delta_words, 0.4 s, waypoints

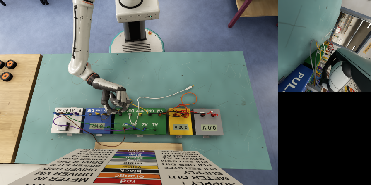R -128 684 120, 21 27 -94, 98 3 22, 0, tips 25 54 155, 26 78 157, 9 64 89, -14 62 79, -31 59 72. Base. Camera 774, -4 95 32, 100 5 0

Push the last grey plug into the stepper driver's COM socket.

R left 1 down 4 tipright 1 open 1t500505497i501495497m500500500r500500500l501500500
